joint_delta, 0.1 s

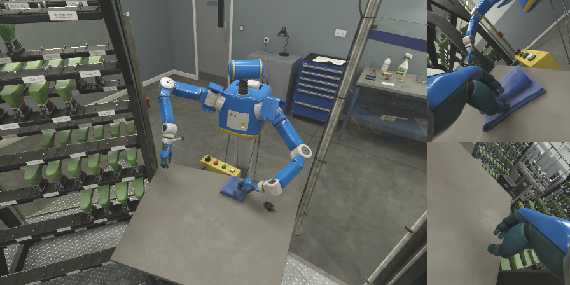R joints 105 81 -121 110 -113 33 -121, 593 -290 131, 0 0 -100, 99 12 0, 25, tips 16 27 124, 21 67 126, 4 67 125. L joints 31 53 -33 82 123 -76 -86, 513 191 33, -5 -42 -91, 11 90 -42, 25, tips 15 -27 125, 21 -67 126, 4 -67 126. Torso joints 693. Base. Camera 1486 431 1116, -73 -33 -59, -41 91 0

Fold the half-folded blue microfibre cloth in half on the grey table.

R500500500501499500501500t500500500i500501500 L501515512507509492510501t500501500i500499500m500499500
